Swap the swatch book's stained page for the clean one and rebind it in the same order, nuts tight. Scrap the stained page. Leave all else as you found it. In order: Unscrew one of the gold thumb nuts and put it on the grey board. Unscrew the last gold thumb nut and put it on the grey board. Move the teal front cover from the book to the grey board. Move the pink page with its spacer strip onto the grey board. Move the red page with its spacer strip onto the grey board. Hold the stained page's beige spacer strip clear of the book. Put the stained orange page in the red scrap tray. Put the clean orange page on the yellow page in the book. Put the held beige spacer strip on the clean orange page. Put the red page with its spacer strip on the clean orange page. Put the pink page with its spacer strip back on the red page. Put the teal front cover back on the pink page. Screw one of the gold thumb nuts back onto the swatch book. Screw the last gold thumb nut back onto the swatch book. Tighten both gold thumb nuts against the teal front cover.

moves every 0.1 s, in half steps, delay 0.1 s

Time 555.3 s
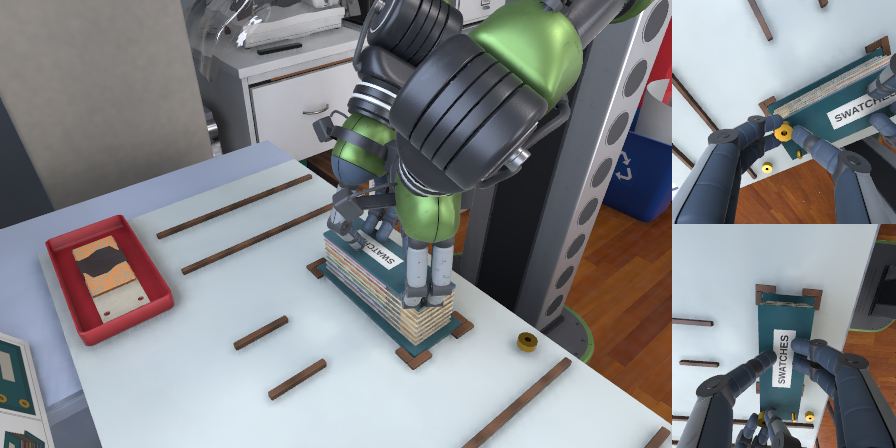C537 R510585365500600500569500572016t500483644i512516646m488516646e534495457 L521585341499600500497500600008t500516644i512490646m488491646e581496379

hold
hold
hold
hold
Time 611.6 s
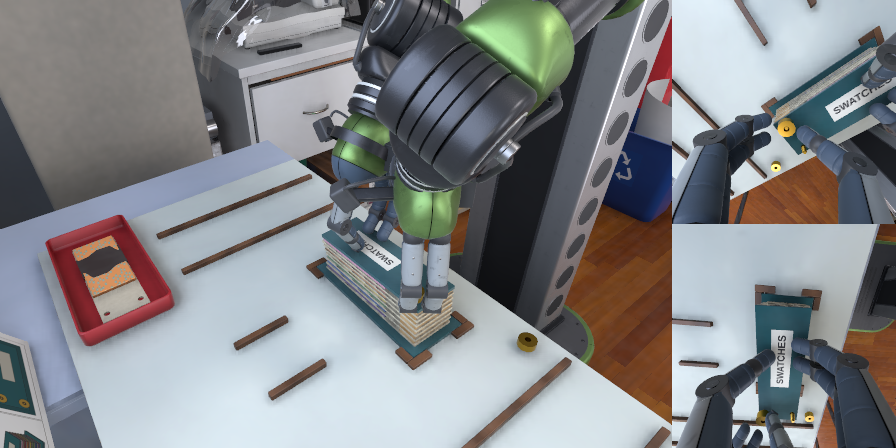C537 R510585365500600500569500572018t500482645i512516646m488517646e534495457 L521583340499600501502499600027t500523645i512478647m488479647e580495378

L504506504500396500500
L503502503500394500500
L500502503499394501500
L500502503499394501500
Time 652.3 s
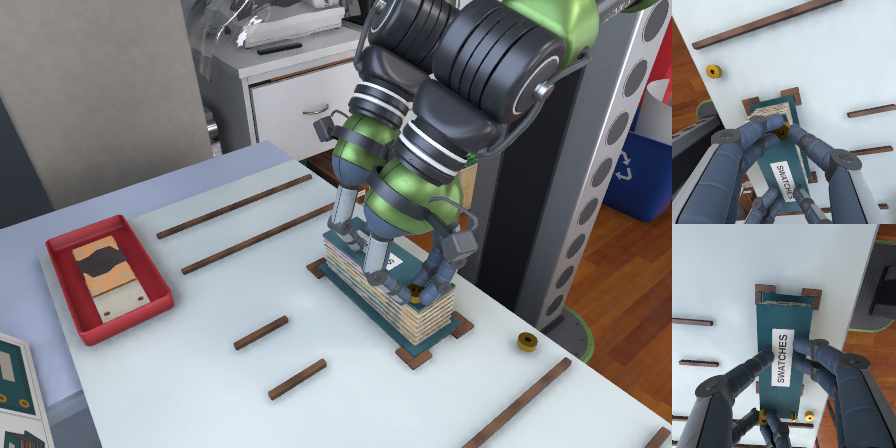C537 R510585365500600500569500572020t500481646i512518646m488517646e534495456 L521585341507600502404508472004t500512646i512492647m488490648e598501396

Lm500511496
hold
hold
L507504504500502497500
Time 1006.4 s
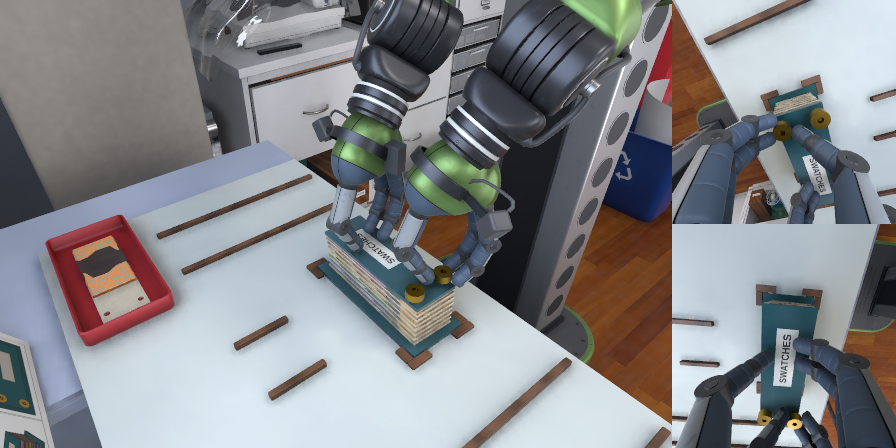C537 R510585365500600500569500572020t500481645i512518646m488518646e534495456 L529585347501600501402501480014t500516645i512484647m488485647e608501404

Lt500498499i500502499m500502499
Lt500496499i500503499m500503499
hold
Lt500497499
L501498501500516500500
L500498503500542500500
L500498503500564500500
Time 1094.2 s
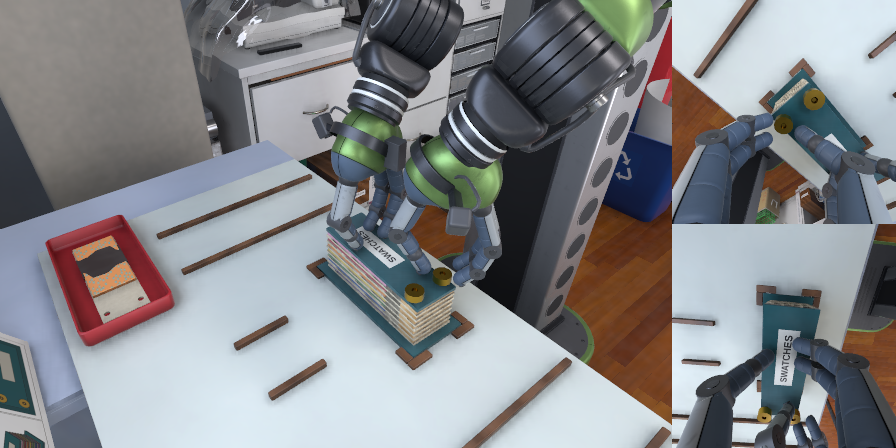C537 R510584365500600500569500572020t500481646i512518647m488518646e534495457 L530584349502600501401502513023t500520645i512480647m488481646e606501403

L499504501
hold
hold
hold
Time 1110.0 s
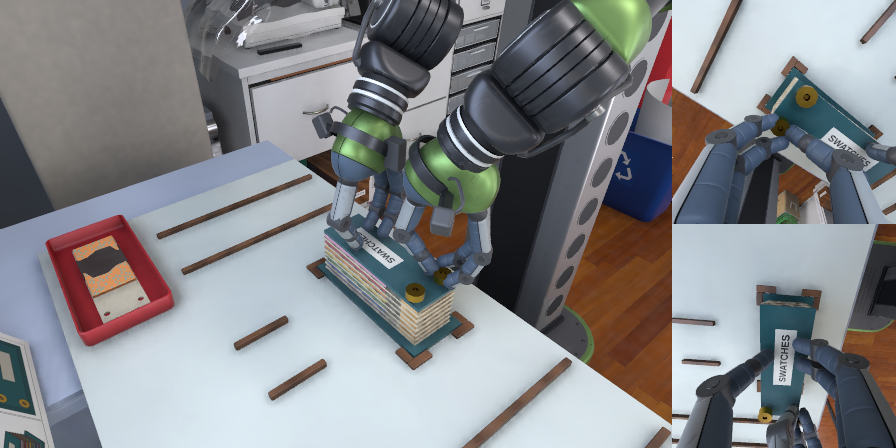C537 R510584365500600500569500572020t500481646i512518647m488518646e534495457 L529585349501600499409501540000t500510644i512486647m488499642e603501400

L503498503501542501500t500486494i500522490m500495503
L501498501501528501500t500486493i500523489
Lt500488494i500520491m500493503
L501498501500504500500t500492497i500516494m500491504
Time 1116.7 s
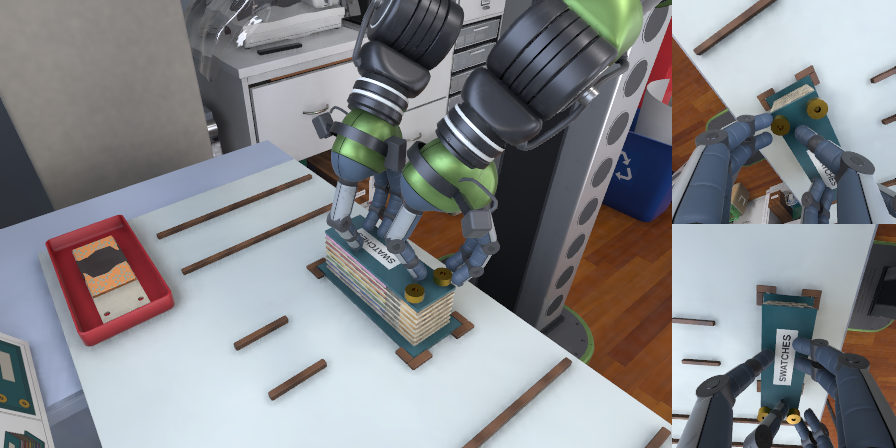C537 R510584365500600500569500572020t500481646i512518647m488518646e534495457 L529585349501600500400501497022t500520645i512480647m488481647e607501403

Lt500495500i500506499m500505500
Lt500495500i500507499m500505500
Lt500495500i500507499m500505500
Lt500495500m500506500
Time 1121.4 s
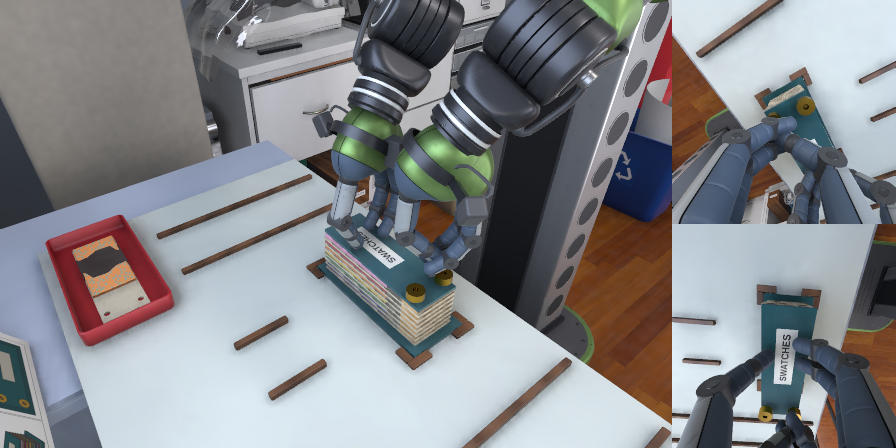C537 R510583365500600500569500572020t500481646i512518647m488518646e534495457 L527581348500600500400500496000t500494640i512504643m488506642e607501403

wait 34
L500496503
L500494503t500515506i500488504m500486505
Lt500523506i500481504m500479505
Lt500528506i500477504m500477504
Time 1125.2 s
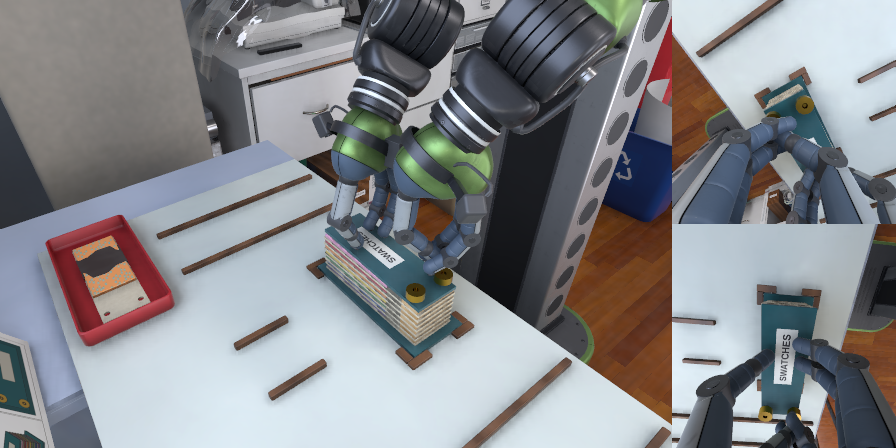C537 R510583365500600500569500572020t500481646i512518647m488518646e534495457 L527581348500600500400500496000t500495640i512504643m488505643e607501403

Lt500528505i500475504m500476504
Lm500474506
hold
hold
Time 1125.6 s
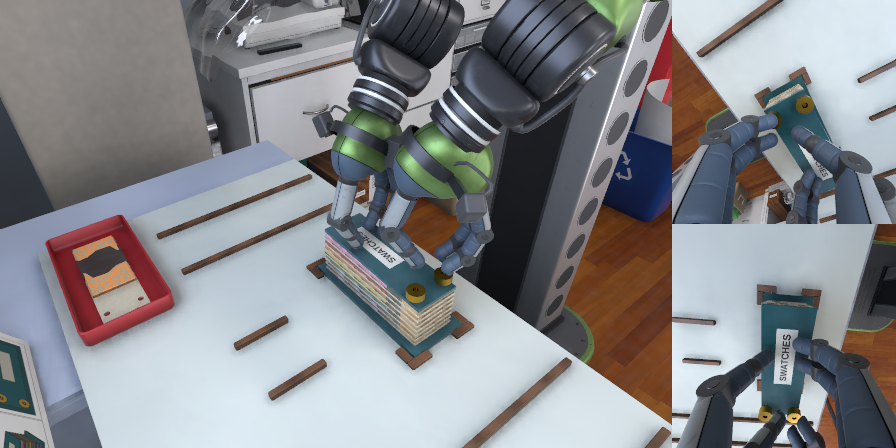C537 R510583365500600500569500572020t500481646i512518647m488518646e534495457 L527581348500600500400500496020t500520645i512482646m488483646e607501403

hold
L504500501m500499500
L506500503
L508500503
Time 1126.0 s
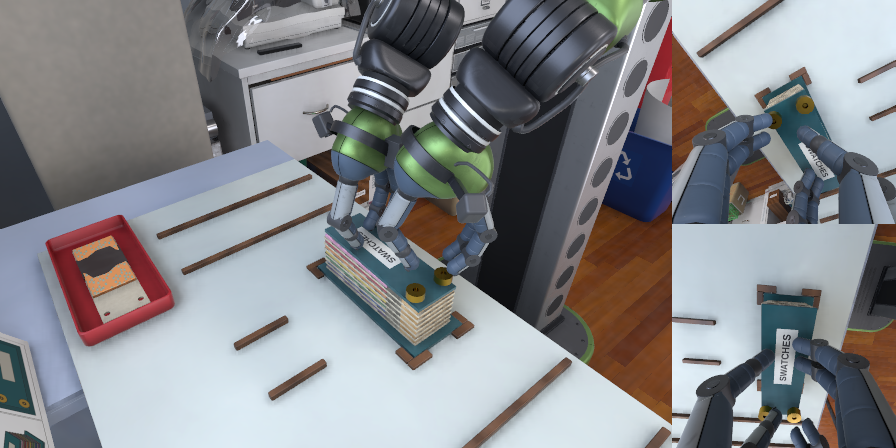C537 R510583365500600500569500572020t500481646i512518647m488518646e534495457 L527581348500600500400500497027t500523645i512479646m488478647e607501403

L510500502
L511504500
L510506502500500497500
L507508502
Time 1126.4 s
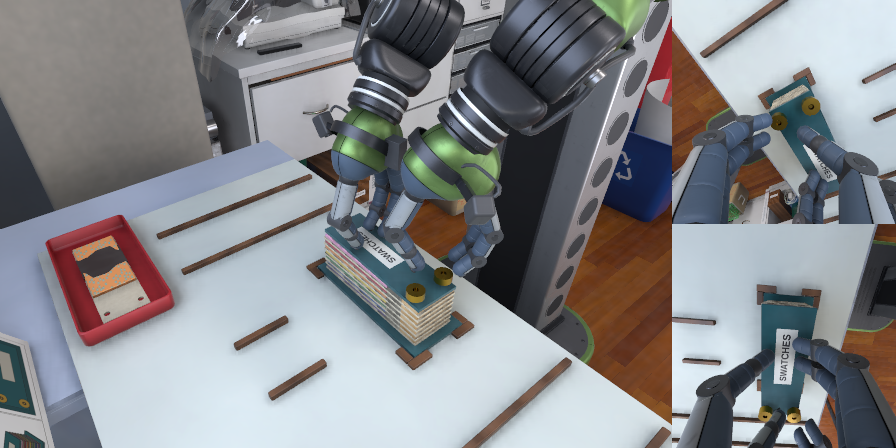C537 R510583365500600500569500572020t500481646i512518647m488518646e534495457 L529581348500600500400500496027t500523645i512479646m488478647e608501404

L503508503
L501508501
L500506503
hold
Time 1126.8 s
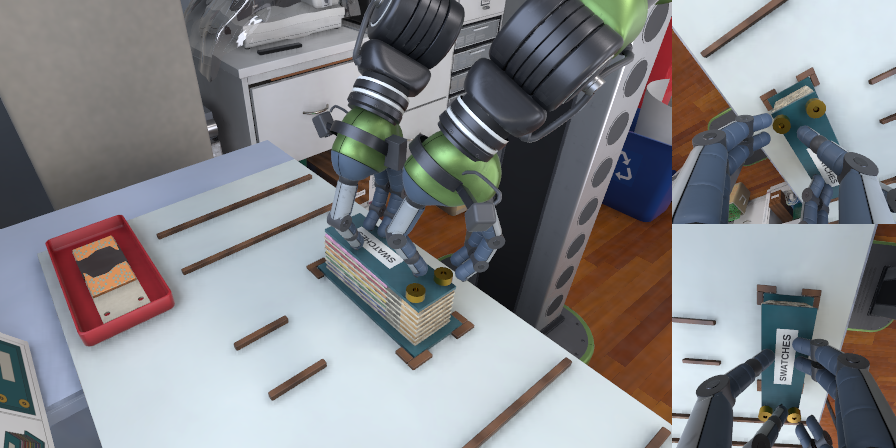C537 R510583365500600500569500572020t500481646i512518647m488518646e534495457 L529583348501600500400501496027t500523645i512479646m488478647e607501404

hold
L501500501
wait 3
L500500503
L500502503
L500504503
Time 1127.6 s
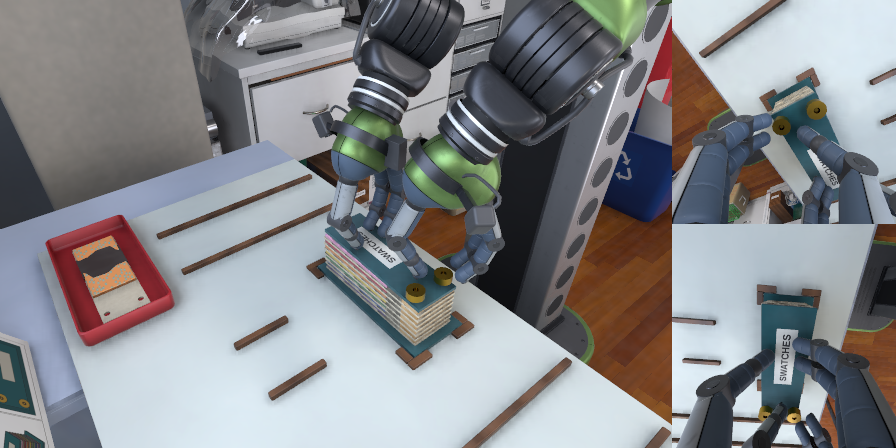C537 R510583365500600500569500572020t500481646i512518647m488518646e534495457 L529584348501600500400501496027t500523645i512479646m488478647e607501404

L501504501
L501504501
hold
hold
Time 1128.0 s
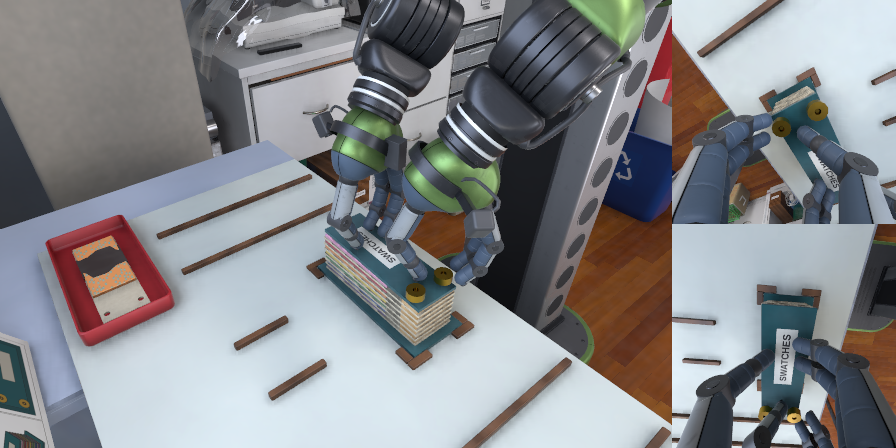C537 R510583365500600500569500572020t500481646i512518647m488518646e534495457 L529585348501600500400501497027t500523645i512479646m488478647e607501403

L500500503
hold
hold
hold
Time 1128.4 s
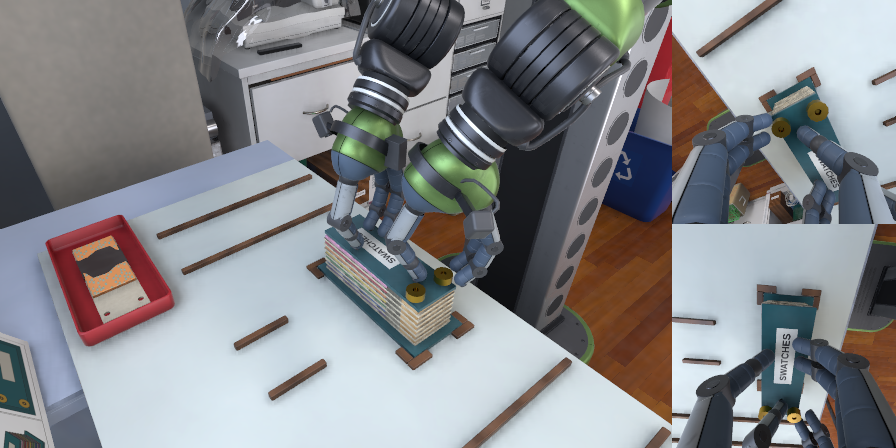C537 R510583365500600500569500572020t500481646i512518647m488518646e534495457 L529585348501600500400501496027t500523645i512479646m488478647e607501403

hold
Lt500496500i500504500m500505500
hold
Lt500496500m500505500
Lt500496500i500504500m500505500
Lt500496500i500504500m500505500
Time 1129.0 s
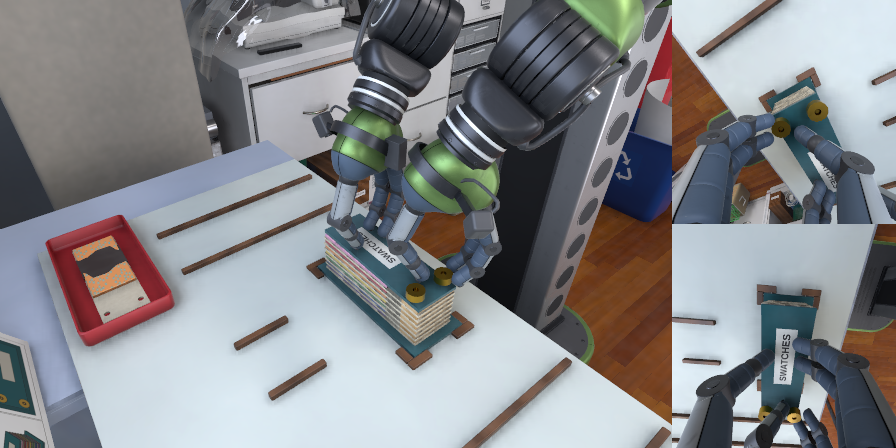C537 R510583365500600500569500572020t500481646i512518647m488518646e534495457 L529585348501600500400501496020t500520645i512482646m488483647e607501403

Lt500496500i500504500m500505500
Lt500496500i500499500m500505500
Lt500496500i500499500
Lt500498500
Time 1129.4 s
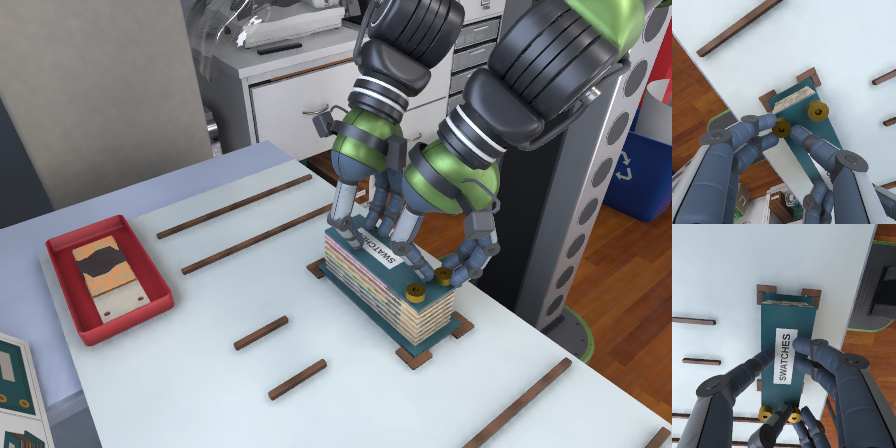C537 R510583365500600500569500572020t500481646i512518647m488518646e534495457 L529585348501600500400501496012t500515645i512483647m488488647e607501403

Lt500498499i500504499m500503499
Lt500495497i500507498m500505497
Lt500492496i500509497m500508496
L501498501t500494497i500506498m500505498
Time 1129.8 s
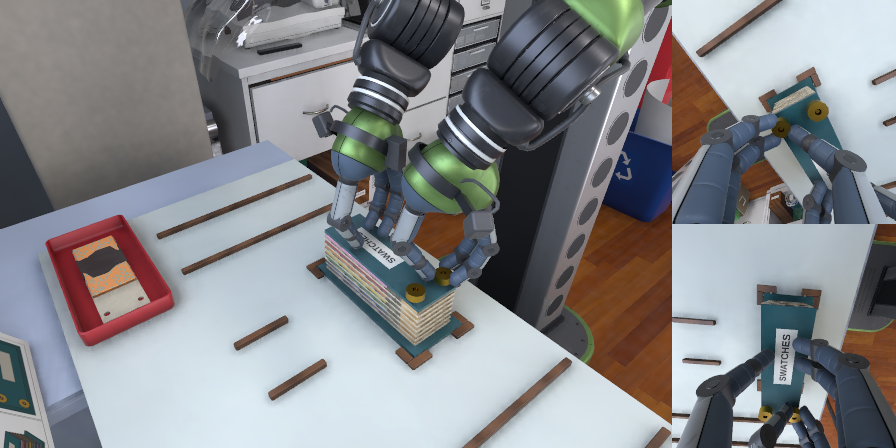C537 R510583365500600500569500572020t500481646i512518647m488518646e534495457 L529585348501600500400501496007t500512644i512485646m488492645e607501403

Lt500496499i500505499m500502500
Lm500500501
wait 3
Lt500491497i500508498m500503499
Lt500490496i500509497m500505498
Lt500490496i500510496
Lt500490496
hold
hold
L503498503500514500500t500487494i500512495m500505498
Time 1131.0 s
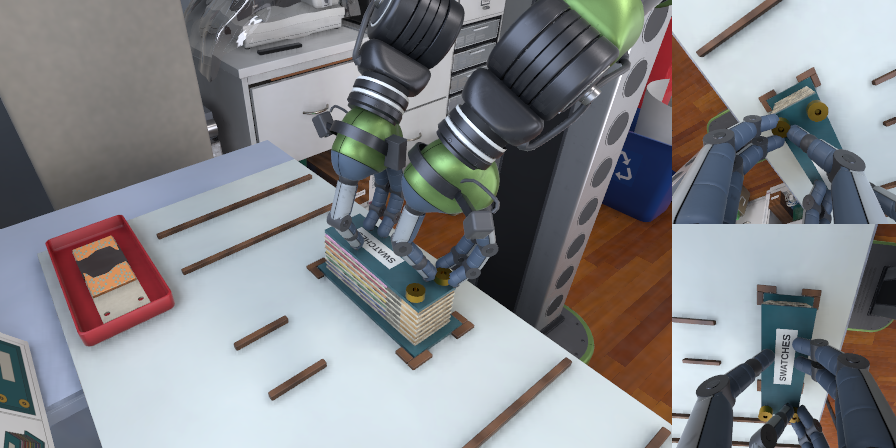C537 R510583365500600500569500572020t500481646i512518647m488518646e534495457 L529585348501600500400501496004t500512644i512486646m488494645e607501403

L503498503500528500500t500486494i500513495m500506498
L503498503500536500500t500485492i500514494m500506497
L503498503500538500500t500483491i500516493m500506497
L504498504500540500500t500481490i500519492
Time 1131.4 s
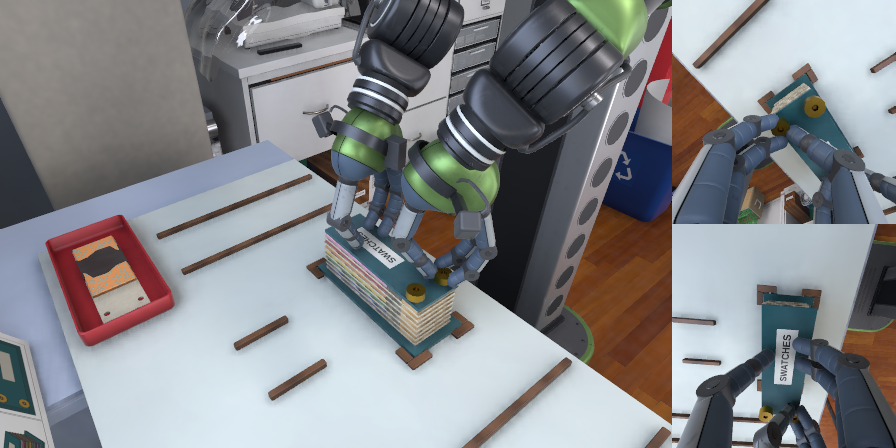C537 R510583365500600500569500572020t500481646i512518647m488518646e534495457 L529585348502600500401502512001t500511644i512486646m488499643e606501403

L504498504500540500500t500481490i500520491
L504498501500540500500m500502500
L504498501500538500500
L503498500500528500500
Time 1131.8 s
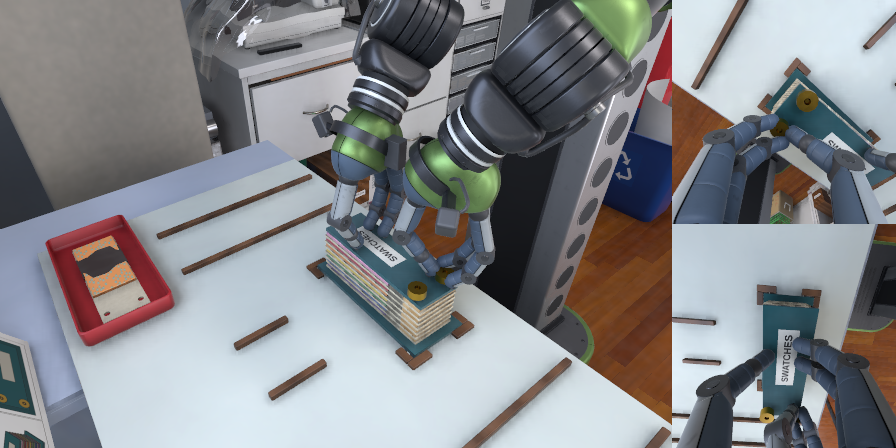C537 R510583365500600500569500572020t500481646i512518647m488518646e534495457 L529585349502600499406502535000t500510643i512486646m488500643e604501401

hold
Li500521490m500501500
hold
hold
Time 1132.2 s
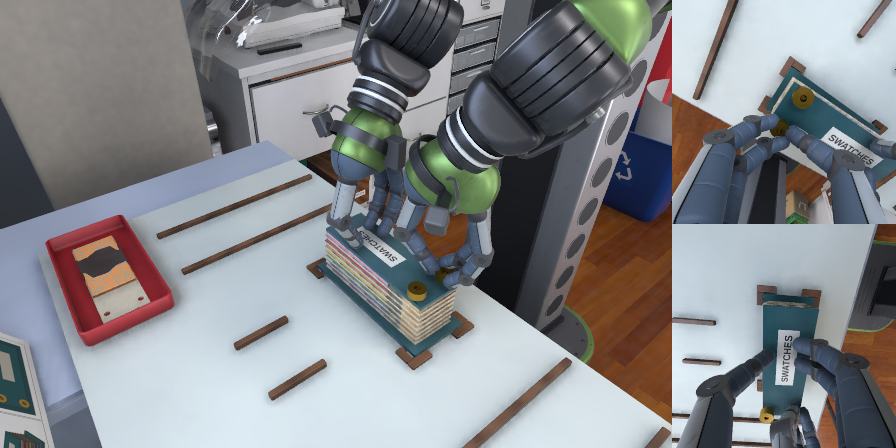C537 R510583365500600500569500572020t500481646i512518647m488518646e534495457 L529585349502600499410502544000t500510643i512486646m488500643e602501400

hold
L503498500500514500500t500480489i500522489
L504498501500526500500t500479488i500523488m500502499
L504498501500536500500
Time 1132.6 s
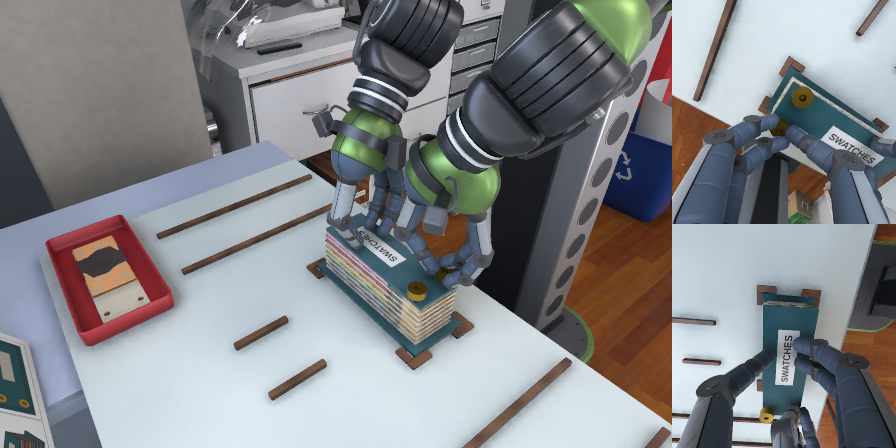C537 R510583365500600500569500572020t500481646i512518647m488518646e534495457 L530585349502600499412502548000t500510643i512486646m488500643e602501399

L504498501500540500500
L506498500500540500500
L504498499501540501500t500478488i500524488
L504498499501540501500t500477487
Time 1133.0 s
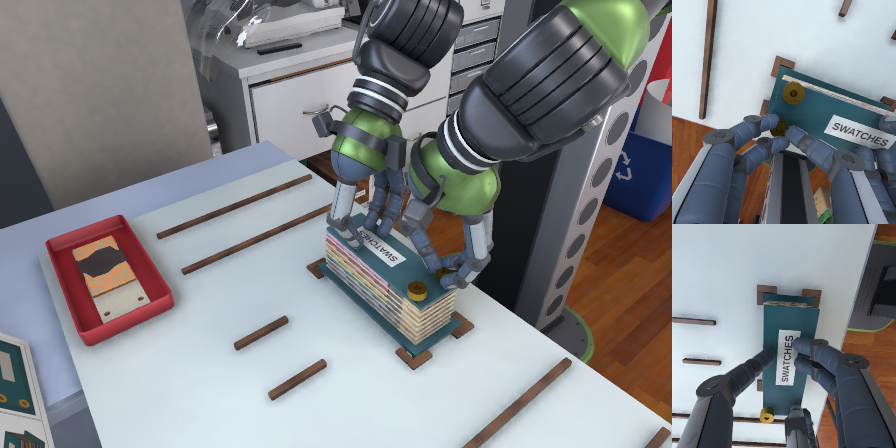C537 R510583365500600500569500572020t500481646i512518647m488518646e534495457 L530585349502600499426502567000t500508642i512488645m488500643e600501397

L506500500500538500500t500483491i500519491m500511493
L506502497499526499500t500485493i500521490
R501500499 L507504496i500523489
hold
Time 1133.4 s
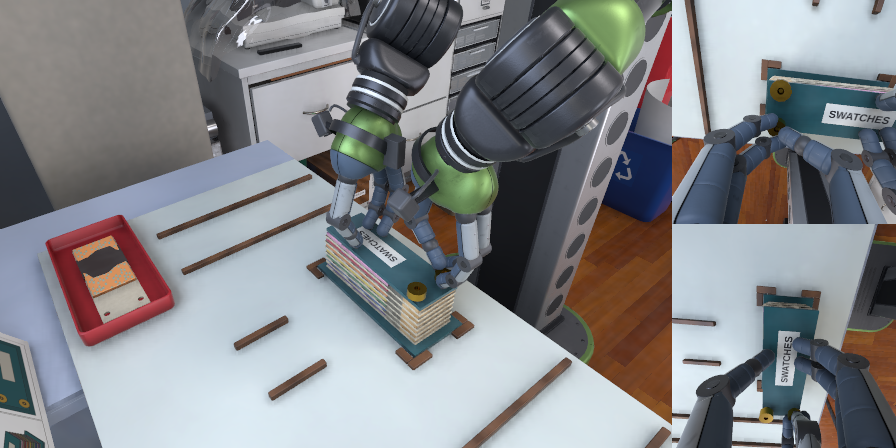C537 R510583365500600500569500572020t500481646i512518647m488518646e534495457 L529584349500600500440500580000t500503639i512485647m488498644e597501394

hold
Lt500487494i500522489
L503500500500500500500
hold
hold
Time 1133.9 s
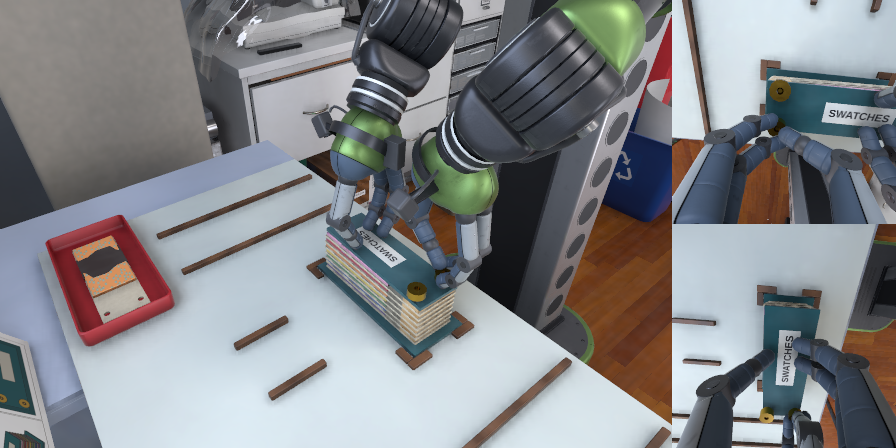C537 R510584365500600500569500572020t500481646i512518647m488518646e534495457 L529584349500600501441499581000t500503639i512485647m488498644e597501394

L503500500
L501498501500500500500t500487495m500512493
hold
hold
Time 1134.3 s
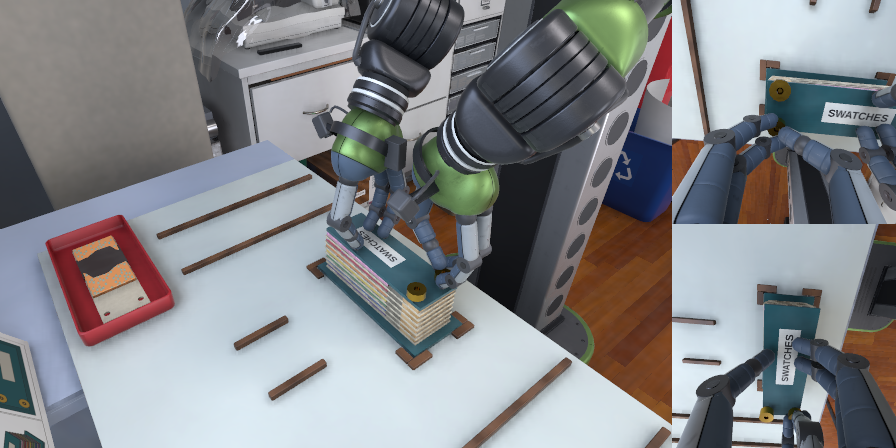C537 R510584365500600500569500572020t500481646i512518647m488518646e534495457 L529584349499600501441498581000t500503639i512485648m488498645e597501394

Li500524488m500513492
L501498501500500500500
hold
hold
hold
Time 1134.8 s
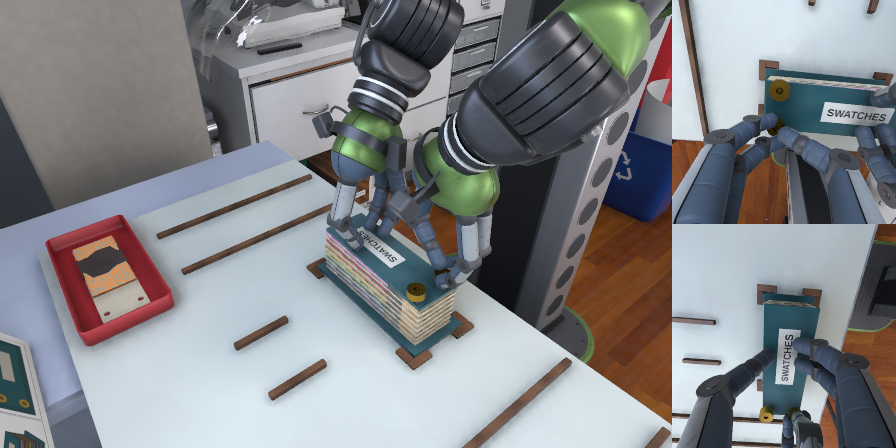C537 R510584365500600500569500572020t500481646i512518647m488518646e534495457 L529584349499600502441497581000t500502640i512485648m488498645e597501394

hold
Lt500493497i500514494m500508496
Lt500499500i500501500m500501500
Lt500501500i500499500m500499500
Lt500503500i500497500m500497500
Lt500504500i500497499m500495500
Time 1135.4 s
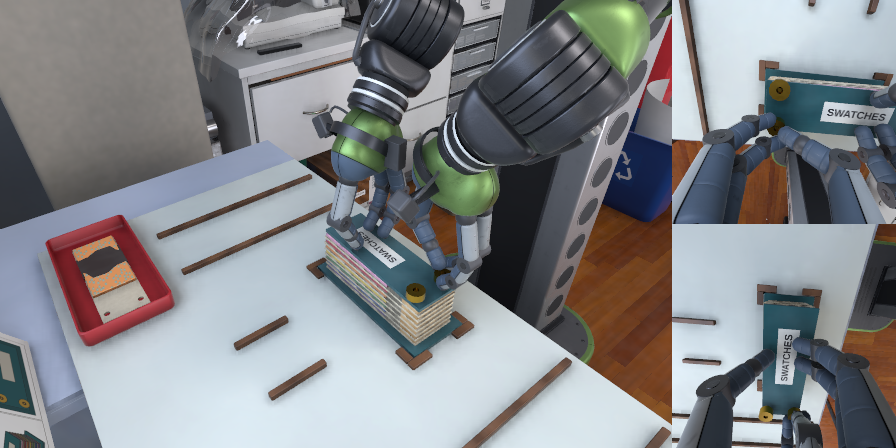C537 R510584365500600500569500572020t500481646i512518647m488518646e534495457 L529584349499600502441498581000t500503640i512483648m488498645e597501394

Lt500511502i500494499m500487501
Lt500518505i500493499m500480502
Lt500518505i500494499m500482502
Lt500509503i500498499m500482502
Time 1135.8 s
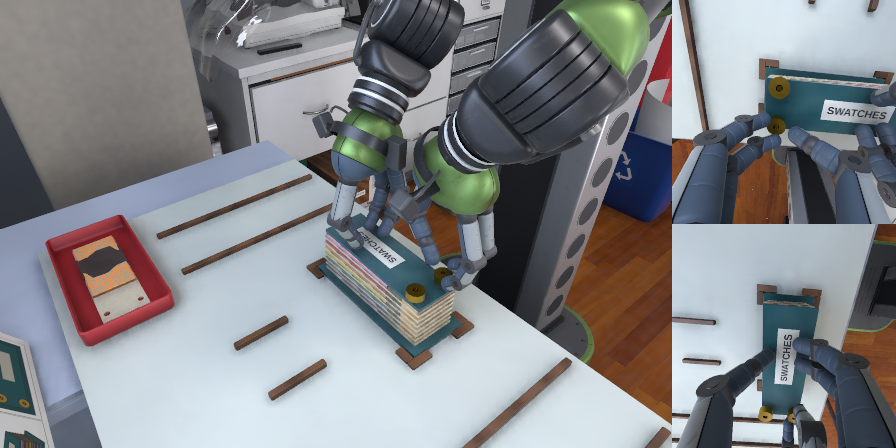C537 R510584365500600500569500572020t500481646i512518647m488518646e534495457 L530584350499600502441498581017t500516643i512476647m488487644e597501394

Li500502499m500489501
L500500500499500499500t500500501i500503500m500499501
L504498499494500497500i500503500m500504500
L506498497493490496500
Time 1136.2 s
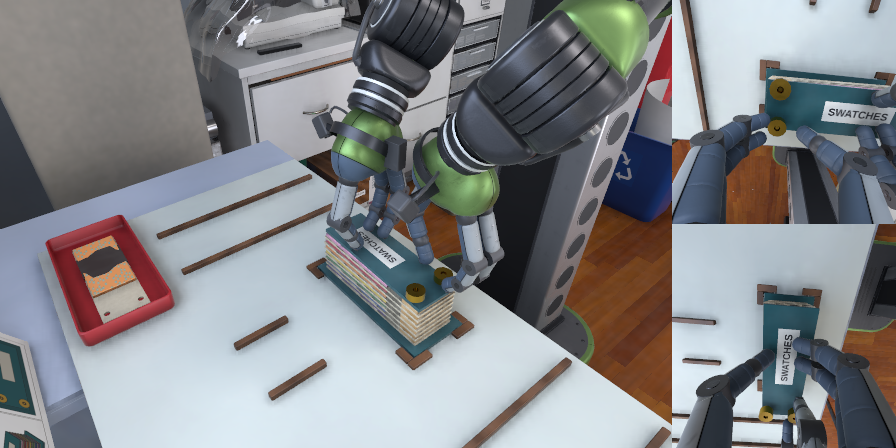C537 R510584365500600500569500572020t500481646i512518647m488518646e534495457 L529584349500600501441499581030t500522645i512477646m488474647e597501394

L504498499494470497500m500503500
L501498501499452499500
L500498503500442500500
L499500501500438500500
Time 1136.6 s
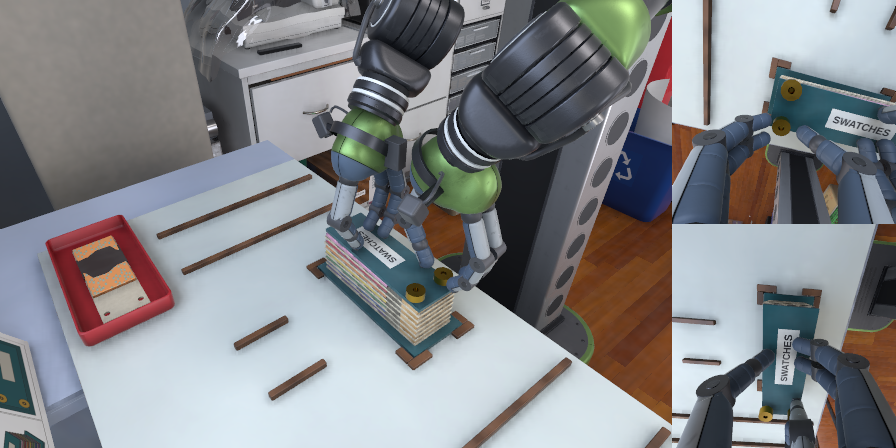C537 R510584365500600500569500572020t500481646i512518647m488518646e534495457 L530584349502600499427502568027t500523645i512478646m488478647e599501396

L497500503499436501500
L497500503499436501500
L497498503499438501500
L499498501499438501500
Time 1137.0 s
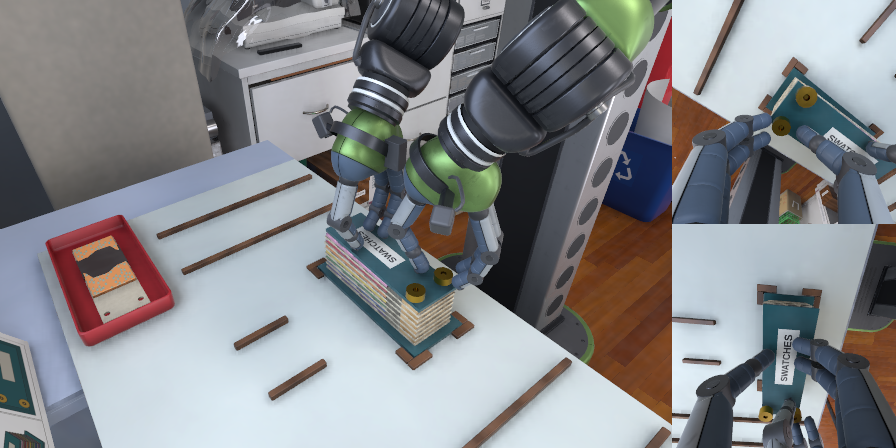C537 R510584365500600500569500572020t500481646i512518647m488518646e534495457 L529584349502600500406502534027t500522645i512478646m488478647e603501400

L499498501499438501500
L499500501500446500500
L499502501
L500504500500486500500
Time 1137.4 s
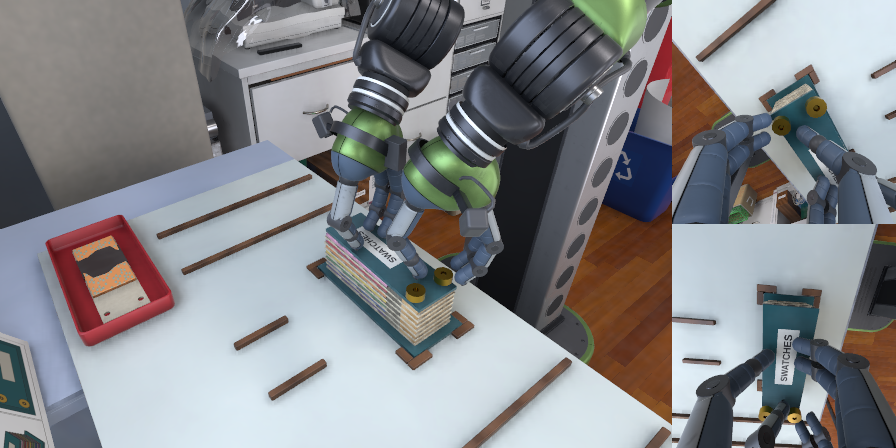C537 R510584365500600500569500572020t500481646i512518647m488518646e534495457 L529584348502600501400502499027t500522645i512478646m488478647e606501403

hold
hold
hold
hold
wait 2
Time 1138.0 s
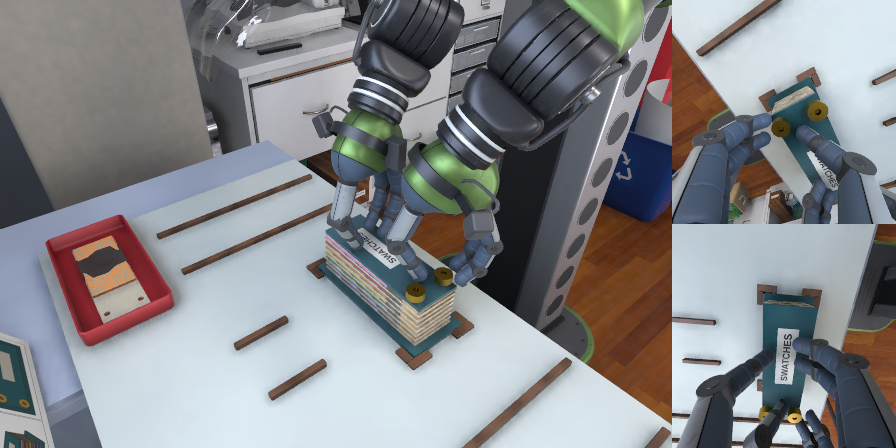C537 R510584365500600500569500572020t500481646i512518647m488518646e534495457 L529585348502600501400502496027t500522645i512478646m488478647e607501403

L503500503
Lt500501500
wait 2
L503496503500516500500
L503494503500530500500
L504494501499542501500
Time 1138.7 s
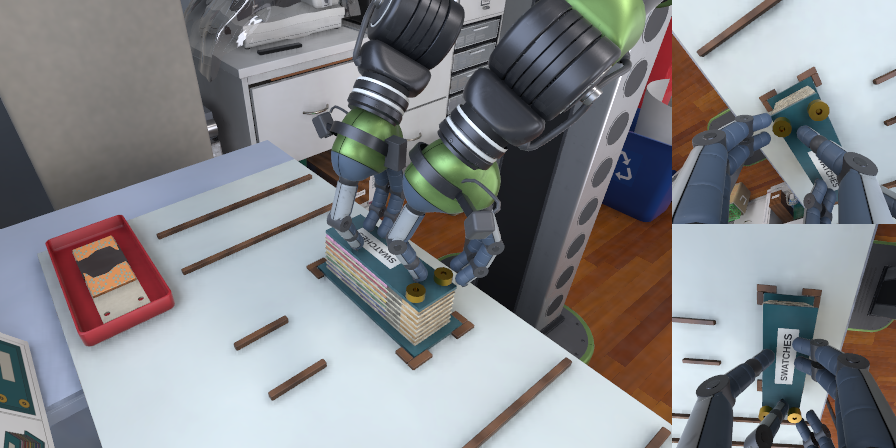C537 R510584365500600500569500572020t500481646i512518647m488518646e534495457 L529585348502600501400502498028t500523645i512478646m488478647e607501403

L504496501499544501500
L504498504500544500500t500499500
L503498503500542500500
L504498501500542500500
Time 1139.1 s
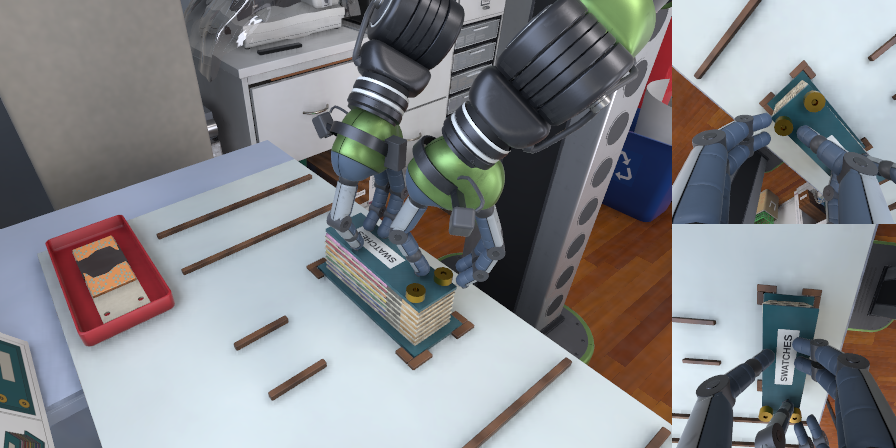C537 R510584365500600500569500572020t500481646i512518647m488518646e534495457 L530584348501600500403501524028t500523645i512478646m488478647e605501402

L504498501500540500500
L503502503500530500500
L503504503
hold
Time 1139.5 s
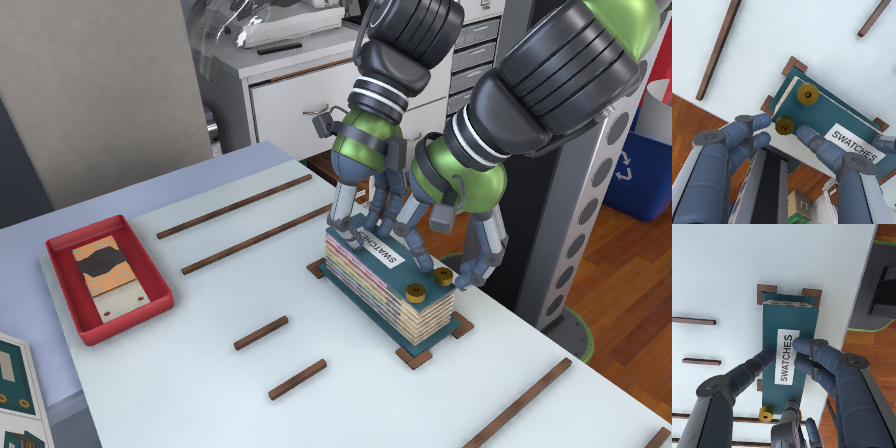C537 R510584365500600500569500572020t500481646i512518647m488518646e534495457 L531584349501600499412501547027t500522645i512478646m488478647e603501400

L501500501
hold
hold
Lt500495500i500505500m500505500
hold
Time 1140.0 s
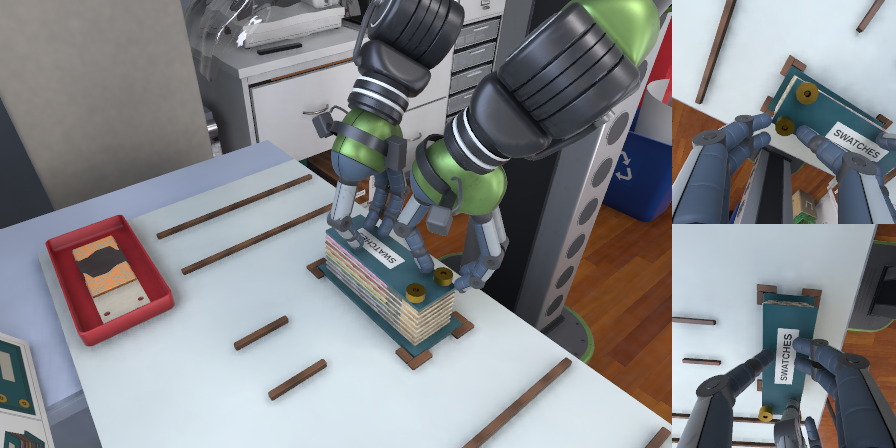C537 R510584365500600500569500572020t500481646i512518647m488518646e534495457 L531585349501600499413501549027t500522645i512478646m488478647e602501399

Lt500495500m500505500
Lt500495500i500505500m500505500
Lt500495500i500505500m500505500
Lt500501500i500505500m500505500
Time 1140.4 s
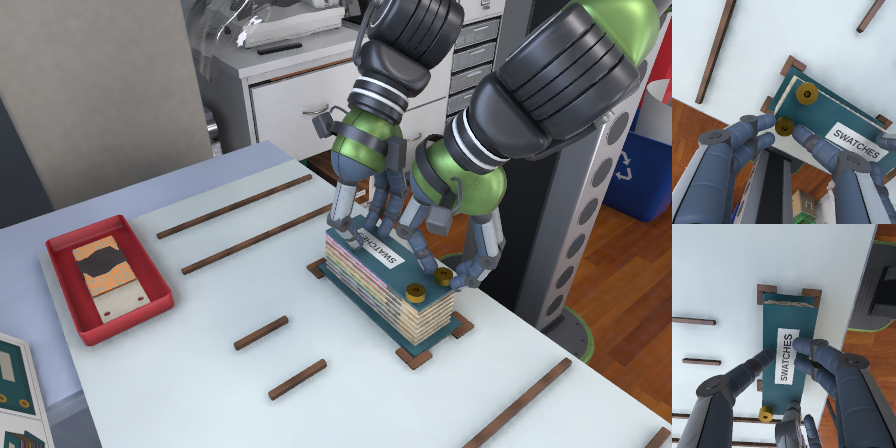C537 R510584365500600500569500572020t500481646i512518647m488518646e534495457 L531585349501600499413501549016t500517645i512483646m488484647e602501399

Lt500499500i500501500m500501500
Lt500494497i500504498m500503498
Lt500488496i500507497m500506497
L500500503t500486494i500510496m500508496
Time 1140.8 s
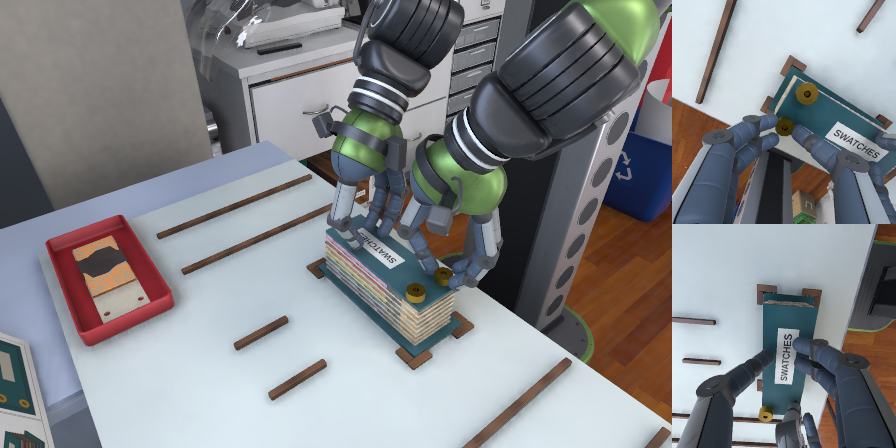C537 R510584365500600500569500572020t500481646i512518647m488518646e534495457 L531585349501600499413501548011t500515645i512486646m488489646e602501399

Lm500506498
Lt500489496i500510497
Lt500490496
Li500510496
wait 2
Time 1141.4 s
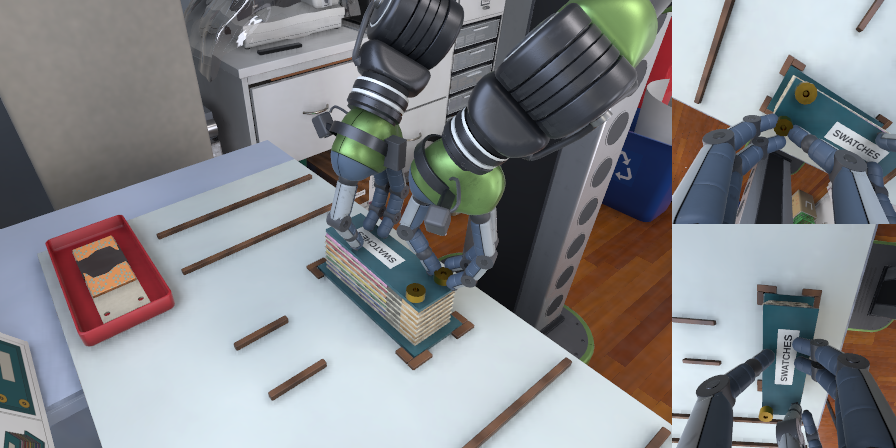C537 R510584365500600500569500572020t500481646i512518647m488518646e534495457 L530585349501600499413501548005t500513644i512486646m488496643e602501399

Lt500485493i500515494m500505498
L503498500500502500500t500483492i500516493m500506497
L503498500500512500500t500482492i500517493m500506497
L503498500500526500500i500518493
L504498499500534500500i500518492m500501500
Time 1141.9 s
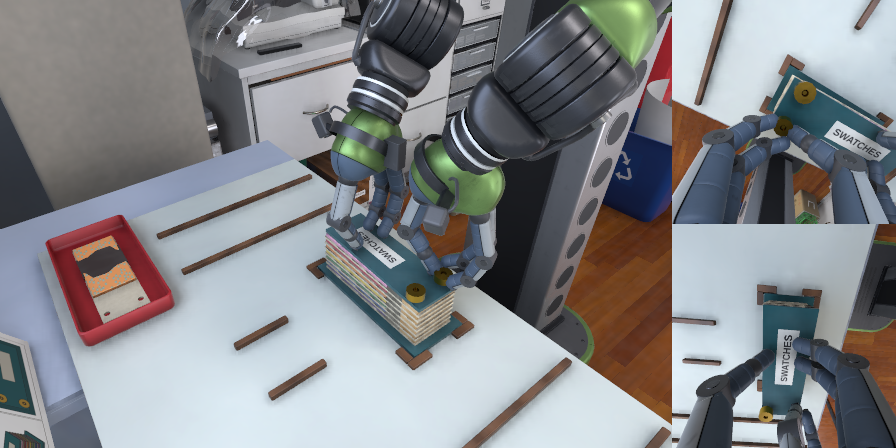C537 R510584365500600500569500572020t500481646i512518647m488518646e534495457 L530585349501600499415501552001t500512644i512486646m488501641e602501399

L504498499500538500500m500501500
L504500499500538500500
L504500499500540500500
L504500499500540500500
